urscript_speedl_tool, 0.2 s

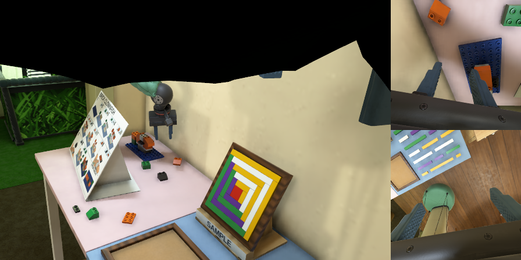R 95 55 249, 0 100 0, 36 0 -93, 110. L -99 568 1304, 4 96 27, -99 8 -14, 47. Base. Camera 672, 2 38 93, 100 -6 0

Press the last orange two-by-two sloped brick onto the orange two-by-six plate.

speedl(in_tool([-0.004, 0.000, -0.002, 0.00, 0.00, 0.00]), a=5) # right
rq_move(0) # right
speedl(in_tool([0.167, -0.141, 0.041, 0.07, -0.48, 0.76]), a=5) # left
rq_move(145) # left
set_base([0.000, 0.000, 0.00])
